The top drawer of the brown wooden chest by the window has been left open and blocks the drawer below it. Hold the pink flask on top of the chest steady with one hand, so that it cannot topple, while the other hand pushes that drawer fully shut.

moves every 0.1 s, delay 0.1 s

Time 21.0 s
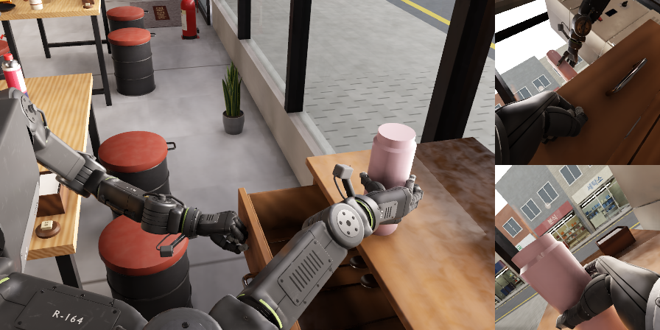C534 R562621420515518597599500484070t513500606i517583606m503580606r490580602l477580590e481615326 L501677435570571490430571511000t529445585i517465553m505466553r492468549l482468546e397669491

L515499503e514497500
L515500503r500499500
L515500503r500499500
L515500503
L514499503
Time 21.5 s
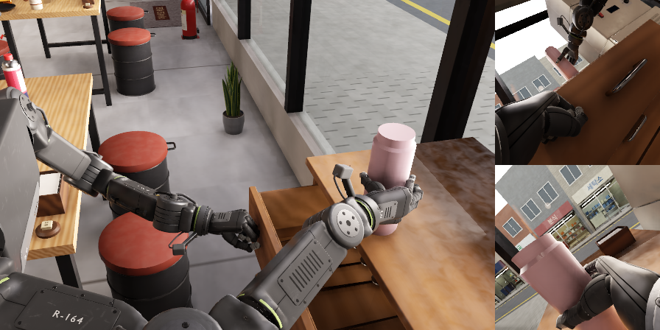C534 R562621420515518597599500484070t513500606i517583606m503580606r490580602l477580590e481615326 L507677436570571489430571511000t529445585i517465553m504466554r492468549l482468546e402669491

L514499504m501500500
L514499504
L515499504
L515499503
L514499504m500500501
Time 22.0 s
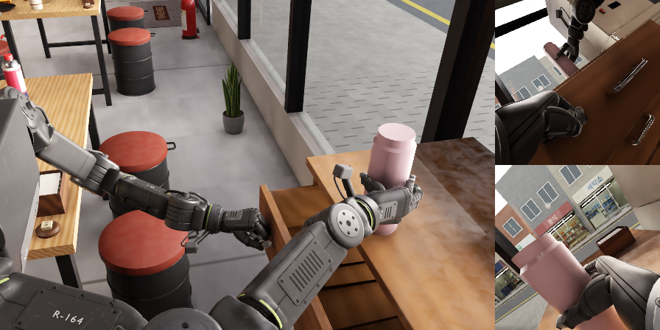C534 R562621420515518597599500484070t513500606i517583606m503580606r490580602l477580590e481615326 L513677437570571489430571511000t529445585i517465553m505466553r492468549l482468546e406668490

L514499504
L514499504
L514499504m499500501e513495499
L514499503
L514500504
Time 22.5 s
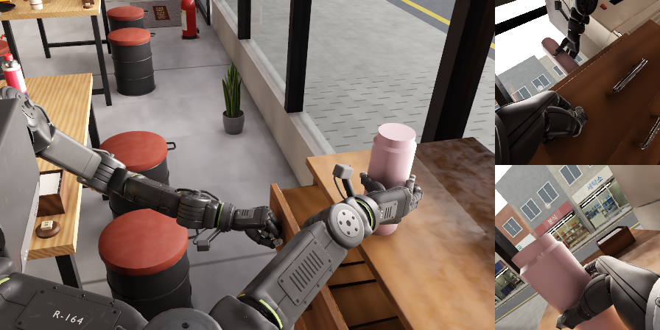C534 R562621420515518597599500484070t513500606i517583606m503580606r490580602l477580590e481615326 L519677439570571489430571511000t529445585i517465553m505466554r492468549l482468546e410667489

L515500503
Rt499514502i500491501 L515500504
L515500503
L514500503m501500500
L514499503
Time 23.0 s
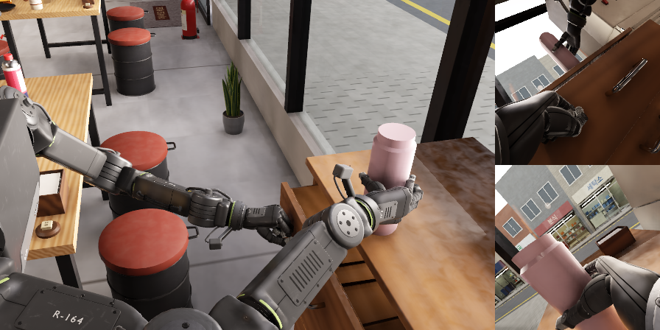C534 R562621420515518597599500484072t512497605i517583606m503580606r490580602l477580590e481615326 L525677440570571489430571511000t529445585i517465553m504467554r492468549l482468546e415665488

L513499504m501499500
L511499503m500499500
L507499502
hold
hold
